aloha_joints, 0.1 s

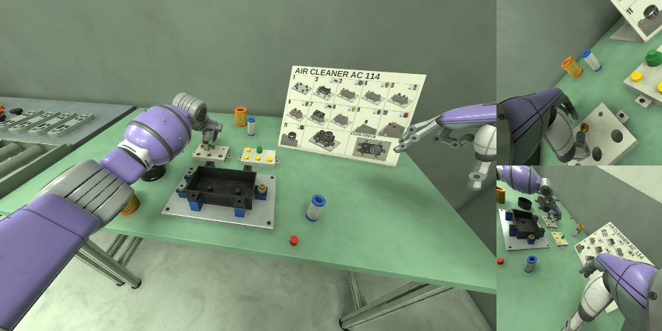R joints 109 91 -58 116 99 -71 1, 438 -349 1052, -1 0 -100, 90 43 -1, 96, tips 15 -12 123, 23 106 124, 6 106 125, -10 41 66. L joints 98 16 -52 51 37 -63 12, 746 143 879, 6 13 -99, -97 23 -3, 14, tips 17 -26 106, 17 -68 108, 7 -43 74, -10 -40 66. Torso joints 380. Base. Head 0 41. Camera 186 0 1267, 75 0 -66, 0 -100 0
[1.708, 0.276, -0.901, 0.896, 0.653, -1.094, 0.203, 0.15, 0.017, -0.026, 0.106, 0.017, -0.068, 0.108, 0.007, -0.043, 0.074, -0.010, -0.040, 0.066, 1.902, 1.592, -1.021, 2.032, 1.726, -1.246, 0.021, 1.00, 0.015, -0.012, 0.123, 0.023, 0.106, 0.124, 0.006, 0.106, 0.125, -0.010, 0.041, 0.066, 0.380, 0.000, 0.000, 0.000, 0.002, 0.720]

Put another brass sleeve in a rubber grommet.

[1.695, 0.265, -0.903, 0.871, 0.645, -1.066, 0.199, 0.15, 0.017, -0.026, 0.107, 0.017, -0.068, 0.108, 0.007, -0.044, 0.073, -0.010, -0.040, 0.065, 1.902, 1.592, -1.021, 2.033, 1.726, -1.247, 0.021, 1.00, 0.015, -0.012, 0.123, 0.023, 0.106, 0.125, 0.006, 0.106, 0.125, -0.010, 0.041, 0.066, 0.380, 0.000, 0.000, 0.000, 0.002, 0.719]
